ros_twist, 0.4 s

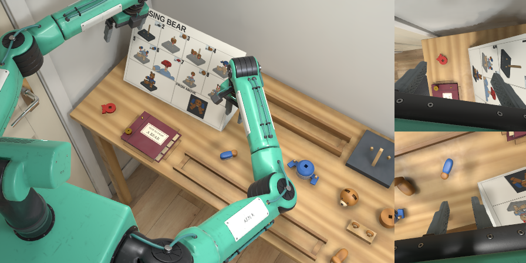R 691 -181 154, -12 6 -99, 33 94 2, 38. L 779 229 288, -6 34 -94, 85 -48 -23, 110. Base. Camera -145 -461 1522, 46 23 -86, 38 -92 -4

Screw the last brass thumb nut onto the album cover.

right_twist: {linear: {x: 0.136, y: -0.182, z: -0.065}, angular: {x: 0.00, y: -0.25, z: 0.40}}
right_gripper: {position: 0.038}
left_twist: {linear: {x: 0.000, y: -0.002, z: 0.000}, angular: {x: 0.00, y: 0.00, z: 0.00}}
left_gripper: {position: 0.110}
cmd_vel: {linear: {x: 0.000, y: 0.000}, angular: {z: 0.000}}
